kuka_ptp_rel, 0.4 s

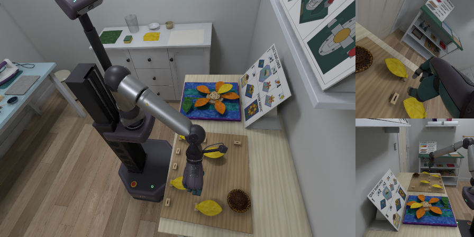R joints 49 26 23 90 -54 56 86, 473 -365 120, 0 -3 -100, 2 -100 3, 12, tips 15 28 124, 16 66 126, 6 43 74, -10 41 66, -22 39 59. Torso joints 555. Base. Camera 514 -606 883, -18 60 -78, 98 16 -11

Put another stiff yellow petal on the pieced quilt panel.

PTP_REL {A1 0.54, A2 5.64, A3 -2.44, A4 -1.38, A5 -3.34, A6 -3.50, A7 3.23}
